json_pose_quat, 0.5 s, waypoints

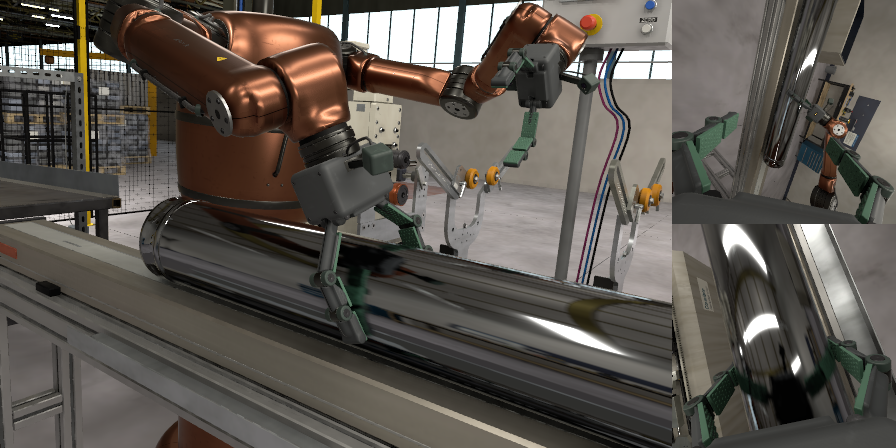R 737 -503 904, 37 23 -90, -6 -96 -27, 129. L 708 -158 1109, -1 -82 -58, 0 -58 82, 138. Camera 1047 -1034 1115, -59 78 -19, 79 61 6
{"right": {"position": [0.737, -0.503, 0.904], "rotation": [0.127, -0.973, 0.053, -0.184], "gripper": 0.129}, "left": {"position": [0.708, -0.158, 1.109], "rotation": [0.460, 0.888, -0.002, -0.003], "gripper": 0.138}}

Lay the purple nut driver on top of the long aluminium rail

{"right": {"position": [0.736, -0.507, 0.919], "rotation": [0.126, -0.974, 0.056, -0.182], "gripper": 0.138}, "left": {"position": [0.708, -0.168, 1.094], "rotation": [0.471, 0.882, -0.003, 0.004], "gripper": 0.123}}
